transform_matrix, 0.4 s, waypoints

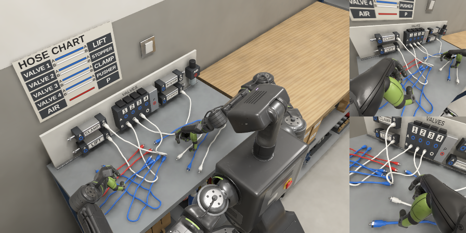R 400 -6 53, -4 41 -91, 99 10 0, 37, tips 16 11 115, 16 83 116, 6 43 74, -10 40 66, -21 39 60. L 362 341 182, -17 -65 -74, -97 26 -1, 14, tips 17 -26 107, 17 -68 108, 7 -44 74, -10 -41 66, -21 -39 60. Base. Camera -284 616 1147, 55 -46 -70, -67 -74 -4
right matrix: -0.093 0.995 -0.043 0.400 0.907 0.103 0.409 -0.006 0.412 -0.001 -0.911 0.053; gripper: 0.037; thumb: 0.016 0.011 0.115; index: 0.016 0.083 0.116; middle: 0.006 0.043 0.074; ring: -0.010 0.040 0.066; little: -0.021 0.039 0.060
left matrix: -0.196 -0.966 -0.168 0.362 -0.716 0.258 -0.649 0.341 0.670 -0.006 -0.742 0.182; gripper: 0.014; thumb: 0.017 -0.026 0.107; index: 0.017 -0.068 0.108; middle: 0.007 -0.044 0.074; ring: -0.010 -0.041 0.066; little: -0.021 -0.039 0.060
base: 0.000 0.000 0.000

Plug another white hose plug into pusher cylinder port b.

right matrix: -0.098 0.994 -0.045 0.399 0.894 0.108 0.435 0.000 0.438 0.003 -0.899 0.043; gripper: 0.016; thumb: 0.017 0.023 0.106; index: 0.017 0.070 0.107; middle: 0.006 0.044 0.073; little: -0.021 0.039 0.059
left matrix: -0.196 -0.966 -0.168 0.362 -0.717 0.258 -0.648 0.341 0.669 -0.007 -0.743 0.181; gripper: 0.015; thumb: 0.018 -0.027 0.107
